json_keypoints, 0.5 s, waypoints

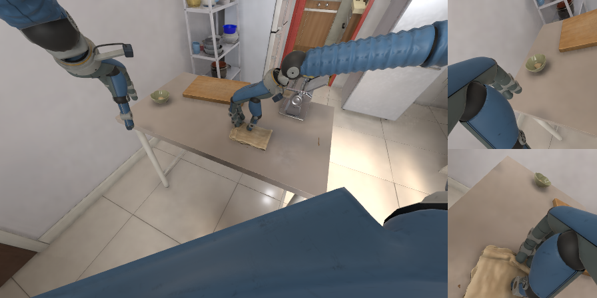R 627 -302 31, -1 -1 -100, 78 62 -1, 33, tips 26 45 198, 37 103 199, 7 105 200, -22 106 194. L 697 135 167, 0 0 -100, -100 0 0, 154, tips 26 17 196, 37 -167 198, 7 -168 200, -22 -169 194. Camera 93 -28 523, 63 -21 -75, -32 -95 0
{"right": {"points": [628.2, -301.2, 151.3, 606.3, -318.5, 31.6, 647.7, -285.6, 31.0], "thumb": [26.2, 45.2, 197.8], "index": [36.8, 102.6, 199.4], "middle": [7.1, 105.4, 199.8], "ring": [-22.1, 105.7, 193.7]}, "left": {"points": [697.2, 135.2, 287.0, 610.2, 135.5, 167.2, 783.8, 135.5, 166.9], "thumb": [26.4, 17.3, 196.4], "index": [37.1, -167.1, 198.5], "middle": [7.1, -167.7, 199.6], "ring": [-22.1, -168.5, 193.7]}}

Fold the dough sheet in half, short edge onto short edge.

{"right": {"points": [633.9, -296.7, 149.2, 605.6, -319.4, 29.6, 660.2, -275.9, 28.8], "thumb": [26.4, 36.2, 197.5], "index": [37.7, 116.4, 200.2], "middle": [7.0, 109.6, 199.8], "ring": [-22.1, 109.3, 193.7]}, "left": {"points": [697.0, 135.5, 287.1, 610.1, 135.6, 167.2, 783.7, 135.6, 167.0]}}
